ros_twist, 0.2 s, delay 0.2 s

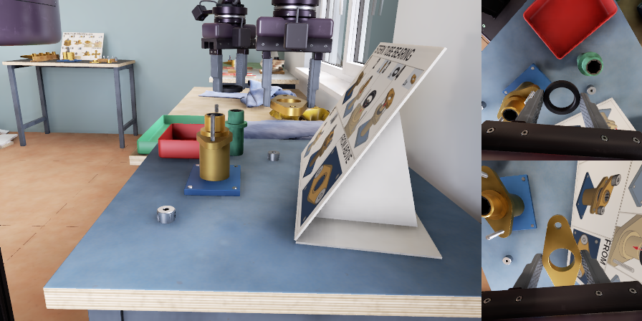R 561 -91 178, -1 0 -100, 100 -3 -1, 59. L 463 116 174, 0 0 -100, 72 69 0, 55. Base. Camera 474 -697 273, 2 95 -31, 100 -1 2

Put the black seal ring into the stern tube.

right_twist: {linear: {x: 0.000, y: 0.000, z: 0.000}, angular: {x: 0.00, y: 0.00, z: 0.00}}
right_gripper: {position: 0.049}
left_twist: {linear: {x: -0.043, y: -0.214, z: -0.012}, angular: {x: 0.02, y: 0.01, z: 0.00}}
left_gripper: {position: 0.051}
cmd_vel: {linear: {x: 0.000, y: 0.000}, angular: {z: 0.00}}
